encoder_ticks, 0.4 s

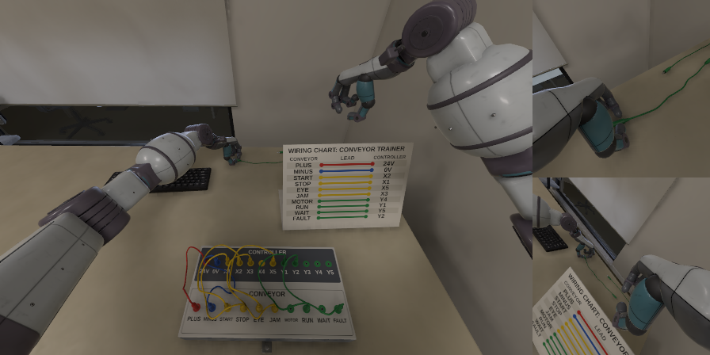R joints 86 45 -32 109 64 -92 16, 751 -228 353, 0 0 -100, 89 45 1, 12, tips 24 35 133, 26 81 135, 9 54 93. L joints 87 26 -58 53 75 -48 4, 970 142 1, -10 -33 -94, -96 27 1, 6, tips 24 -38 133, 27 -74 136, 9 -55 86. Torso joints 415. Base. Head 0 45. Camera 225 0 629, 71 0 -71, 0 -100 0
3030,2559,1689,3286,2771,1000,2230,12,24,35,133,26,81,135,9,54,93,3040,2339,1391,2651,2901,1507,2096,6,24,-38,133,27,-74,136,9,-55,86,415,0,0,2048,2047,2561

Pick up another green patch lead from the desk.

3030,2559,1689,3286,2771,1000,2230,12,24,34,133,27,82,135,9,54,93,3040,2339,1391,2652,2901,1507,2096,13,24,-35,133,26,-81,135,9,-54,92,415,0,0,2048,2048,2561
